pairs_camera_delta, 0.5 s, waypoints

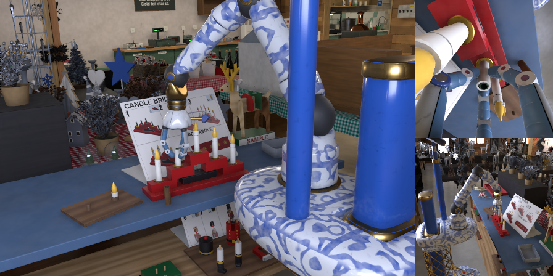R -96 49 1293, -1 95 31, -41 28 -87, 16, tips 0 -16 146, 14 7 146, -13 8 146. Base. Camera 547, -3 -96 -29

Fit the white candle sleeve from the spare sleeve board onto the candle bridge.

position x=+0 y=+2 z=+1 rotation rx=+0.0 ry=+0.1 rz=+0.0 grip=+15 thumb thumb_x=+0 thumb_y=-7 thumb_z=+0 index index_x=+6 index_y=+4 index_z=+1 middle middle_x=-7 middle_y=+4 middle_z=+0 | base forward=+0 left=+0 turn_left=+0.0
